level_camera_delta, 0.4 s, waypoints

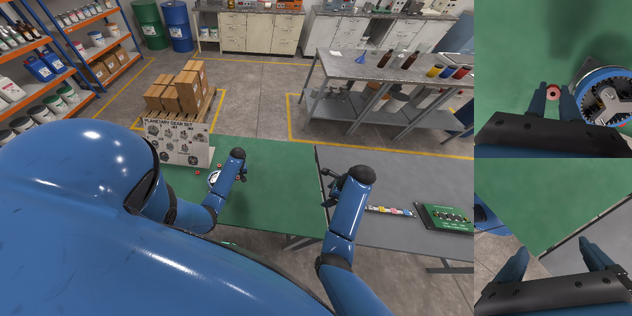R 424 698 288, -2 100 8, 55 -6 84, 94. L 5 821 452, 0 100 0, -99 0 -15, 26. Base. Camera 907, 0 81 59, 100 0 0

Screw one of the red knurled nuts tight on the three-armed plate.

R500500500 L478476505499440500495 B500500500
